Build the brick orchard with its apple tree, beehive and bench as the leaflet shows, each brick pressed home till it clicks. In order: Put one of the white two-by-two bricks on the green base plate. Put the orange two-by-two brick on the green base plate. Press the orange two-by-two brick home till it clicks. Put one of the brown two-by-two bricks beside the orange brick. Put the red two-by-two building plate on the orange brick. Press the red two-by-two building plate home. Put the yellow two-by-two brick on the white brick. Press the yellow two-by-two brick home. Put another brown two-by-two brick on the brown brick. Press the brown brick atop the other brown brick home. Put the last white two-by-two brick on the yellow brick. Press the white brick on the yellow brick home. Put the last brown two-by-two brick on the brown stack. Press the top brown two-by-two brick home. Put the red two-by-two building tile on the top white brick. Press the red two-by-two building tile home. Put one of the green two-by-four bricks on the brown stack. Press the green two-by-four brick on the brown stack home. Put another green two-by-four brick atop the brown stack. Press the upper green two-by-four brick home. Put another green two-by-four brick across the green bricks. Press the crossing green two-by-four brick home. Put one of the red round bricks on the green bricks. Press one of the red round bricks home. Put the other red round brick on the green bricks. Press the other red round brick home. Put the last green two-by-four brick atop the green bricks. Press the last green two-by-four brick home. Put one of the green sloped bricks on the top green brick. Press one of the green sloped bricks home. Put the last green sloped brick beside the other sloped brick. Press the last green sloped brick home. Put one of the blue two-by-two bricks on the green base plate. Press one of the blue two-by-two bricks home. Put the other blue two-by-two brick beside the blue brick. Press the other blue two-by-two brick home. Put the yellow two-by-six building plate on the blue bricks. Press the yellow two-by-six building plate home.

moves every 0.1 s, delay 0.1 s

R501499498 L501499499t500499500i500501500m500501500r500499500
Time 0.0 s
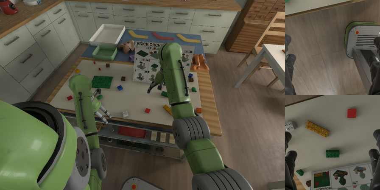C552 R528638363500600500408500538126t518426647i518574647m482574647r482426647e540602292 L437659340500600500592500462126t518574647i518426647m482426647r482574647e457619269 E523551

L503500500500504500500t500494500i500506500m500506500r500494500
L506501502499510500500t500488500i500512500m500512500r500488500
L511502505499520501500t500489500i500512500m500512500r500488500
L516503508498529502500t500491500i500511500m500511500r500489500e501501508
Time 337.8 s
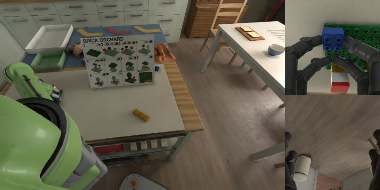C552 R648673201516598487563500577126t518426647i518574647m482574647r482426647e566634220 L372651360495598520402500480027t518521647i518479646m482492643r482508642e428604294 E524552

L500503499
hold
hold
Lt500492498i500511497
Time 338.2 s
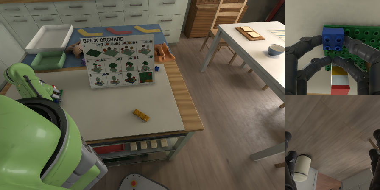C552 R648673201516598487563500577126t518426647i518574647m482574647r482426647e566634220 L372652360495598520402500480028t518522647i518478647m482492643r482508642e428605294 E524552

Lt500497499i500504499
Lt500501500i500499500m500499500r500501500
Lt500501500i500499500m500498500r500502500
Lt500502500i500498500m500497500r500503500
Lt500502500i500498500m500497500r500503500
Lt500505500i500495500m500492502r500508502
Lt500504500i500496500m500487503r500512503
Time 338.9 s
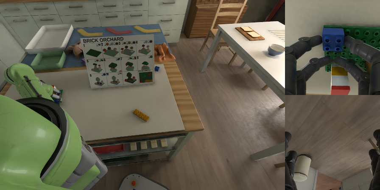C552 R648673201516598487563500577126t518426647i518574647m482574647r482426647e566634220 L372653360495598520402500480033t518525647i518476647m482489643r482511642e428605294 E524552

Lt500502500i500498500m500487503r500512503
Lm500490502r500509502
L500498499r500506502
L500493499m500497501
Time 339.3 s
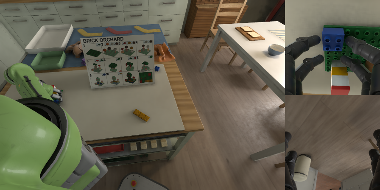C552 R648673201516598487563500577126t518426647i518574647m482574647r482426647e566634220 L372653360495598520402500480039t518528647i518473647m482476646r482523645e428605294 E524552

L500488499t500497500i500503500m500502501r500498501
L500485499500501500500t500494500i500505500m500504501r500495500
L500486499i500505500m500505500
L500491499t500495500i500505500m500506500r500494500
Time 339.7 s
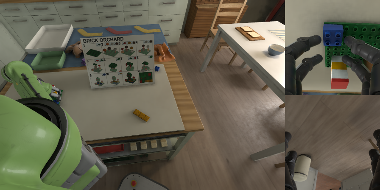C552 R648673201516598487563500577126t518426647i518574647m482574647r482426647e566634220 L372648360495598520402500480032t518523647i518476647m482477647r482523647e428602294 E524552

Lt500495500i500505500
Lt500496498i500506498m500506498r500495498
Lt500498500i500502500m500502500r500498500
L501499499t500496500i500504500m500505500r500495500
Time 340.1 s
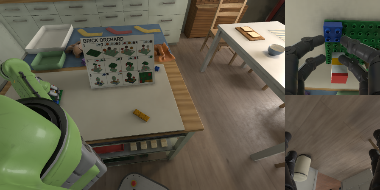C552 R648673201516598487563500577126t518426647i518574647m482574647r482426647e566634220 L372647360496598520402500480021t518518646i518481646m482482647r482518646e428602294 E524552

Lt500497501r500497501
Lt500496500i500504500m500505500r500495500
Lt500495500i500505500m500505500r500495500
Lt500495500m500505500r500495500
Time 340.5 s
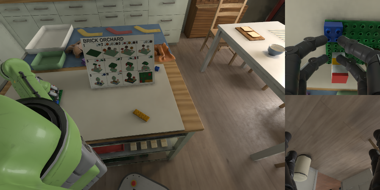C552 R648673201516598487563500577126t518426647i518574647m482574647r482426647e566634220 L372646360496598520402500480013t518514646i518485646m482487647r482513647e428602294 E524552

Lt500495500i500505500m500505500r500495500
Lt500495500i500505500m500505500r500495500
Lt500495500i500505500m500505500r500495500
Lt500496500i500505500r500496500
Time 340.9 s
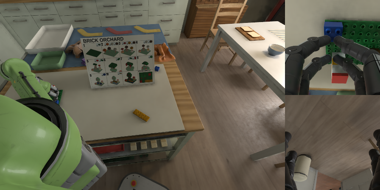C552 R648673201516598487563500577126t518426647i518574647m482574647r482426647e566634220 L372646360496598520402500480000t518507647i518491647m482493647r482508647e428602294 E524552

Lt500499500i500502500m500502499r500498499
L500501499t500495498i500508497m500509496r500491496
L500503499t500490495i500514493m500515493r500485493
L500506499t500488494i500517491m500519491r500481491
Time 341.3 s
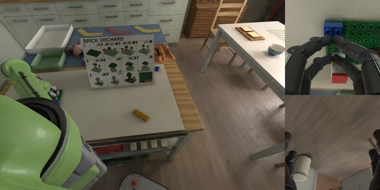C552 R648673201516598487563500577126t518426647i518574647m482574647r482426647e566634220 L372647360496598520402500480000t518505647i518493647m482494647r482506647e428602294 E524552

L500507500m500518491r500482491
L500508499
L501510499
L500509499
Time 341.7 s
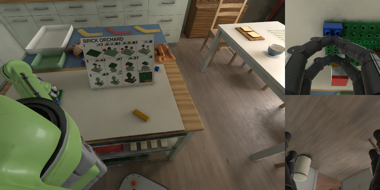C552 R648673201516598487563500577126t518426647i518574647m482574647r482426647e565635220 L372648360495598521402499480000t518504646i518494646m482495647r482505647e428603294 E524552

hold
hold
L501502500
L501496499
L501492498
